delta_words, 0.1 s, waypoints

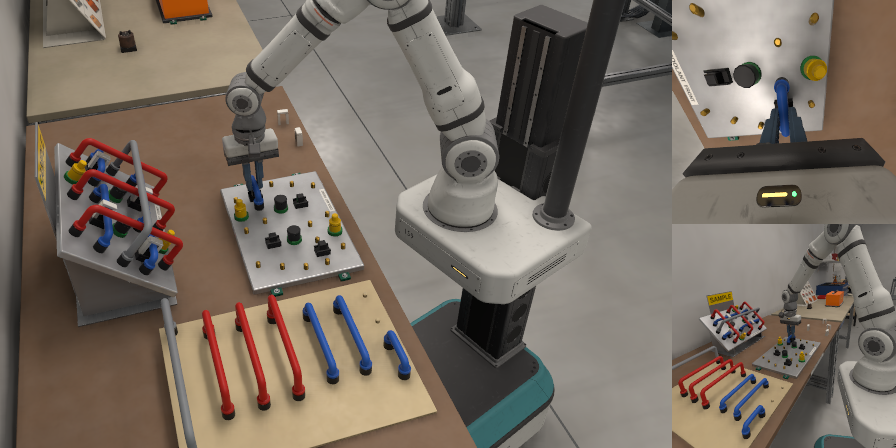R -183 926 1243, 0 100 0, -95 0 -31, 12. Base. Camera 978, 0 64 77, 100 0 0

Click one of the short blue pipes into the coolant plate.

R up 2 tipaway 0 close 12 B500500500
